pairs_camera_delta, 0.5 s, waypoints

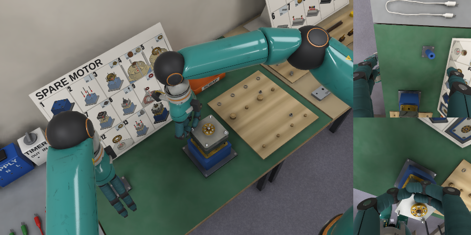R 37 29 767, 21 56 80, 39 -80 45, 0, tips 0 -9 129, 12 -1 126, -12 10 132. L -149 155 652, 11 56 82, -56 -65 52, 126, tips 0 76 146, 12 -74 147, -12 -74 147. Base. Camera 778, -11 -56 -82

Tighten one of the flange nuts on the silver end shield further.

R: position x=+1 y=-3 z=+1 rotation rx=+3.6 ry=+9.8 rz=+13.6 thumb thumb_x=+0 thumb_y=-1 thumb_z=+0 index index_x=+0 index_y=+1 index_z=+0 middle middle_x=+0 middle_y=+1 middle_z=+0 | L: position x=+0 y=+0 z=+0 grip=-1 thumb thumb_x=+0 thumb_y=+0 thumb_z=+0 index index_x=+0 index_y=+0 index_z=+0 middle middle_x=+0 middle_y=+0 middle_z=+0 | base forward=+0 left=+0 turn_left=+0.0
